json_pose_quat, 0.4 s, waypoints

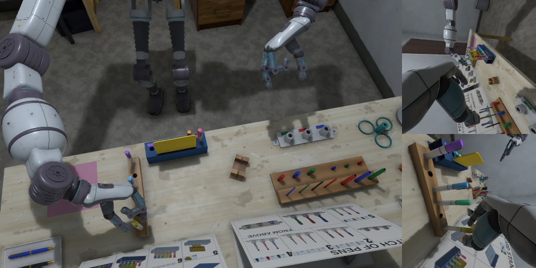R 995 17 127, 61 36 -71, -51 86 0, 16, tips 21 32 153, 23 84 155, 8 54 93. L 604 470 273, 74 21 -64, -27 96 0, 61, tips 21 -2 153, 21 -114 154, 8 -54 93. Base. Camera 1138 203 987, -44 1 -90, 1 100 1
{"right": {"position": [0.995, 0.017, 0.127], "rotation": [0.370, -0.246, 0.890, 0.100], "gripper": 0.016, "thumb": [0.021, 0.032, 0.153], "index": [0.023, 0.084, 0.155], "middle": [0.008, 0.054, 0.093]}, "left": {"position": [0.604, 0.470, 0.273], "rotation": [0.418, -0.125, 0.898, 0.059], "gripper": 0.061, "thumb": [0.021, -0.002, 0.153], "index": [0.021, -0.114, 0.154], "middle": [0.008, -0.054, 0.093]}, "base": [0.000, 0.000, 0.000]}

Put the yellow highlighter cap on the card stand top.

{"right": {"rotation": [0.371, -0.247, 0.889, 0.103], "gripper": 0.009, "thumb": [0.021, 0.037, 0.153], "index": [0.023, 0.079, 0.155], "middle": [0.008, 0.054, 0.092]}}
